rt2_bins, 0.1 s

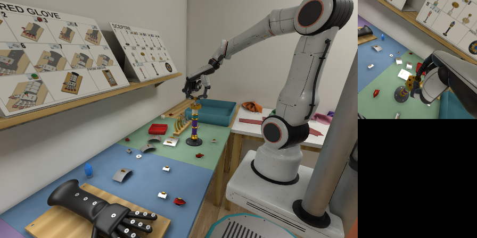R 489 -90 1038, -6 16 -99, 94 35 0, 8, tips 25 45 154, 25 84 157, 9 64 89, -14 61 79, -31 59 72. Base. Camera 39 668 1281, 55 -75 -37, -81 -59 0

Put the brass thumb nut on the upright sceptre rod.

0 128 128 126 128 128 128 255 128 128 128 128 128 128 128 128 128 128 128 128 128 128 128 128 128 128
